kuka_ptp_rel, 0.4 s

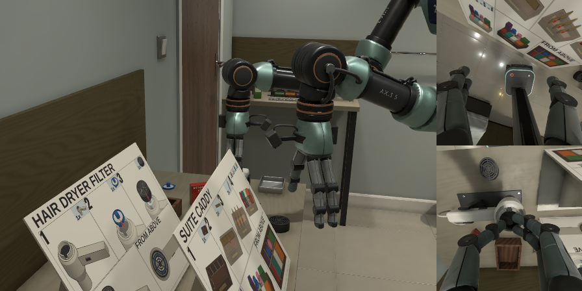R joints 24 -4 75 -4 -98 -64, 545 -206 183, 0 0 -100, 42 91 0, 11, tips 0 -14 145, 12 13 146, -12 13 147. L joints 21 -11 91 -11 -111 90, 517 171 252, 0 0 -100, 0 -100 0, 126, tips 0 75 145, 12 -74 147, -12 -74 147. Torso joints 915. Base. Camera 842 884 581, -21 -93 -29, -98 22 2

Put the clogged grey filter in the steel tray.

R: PTP_REL {A1 0.29, A2 0.12, A3 -2.57, A4 0.15, A5 2.23, A6 0.13}
L: PTP_REL {A1 0.17, A2 0.02, A3 -0.31, A4 0.03, A5 0.09, A6 0.06}
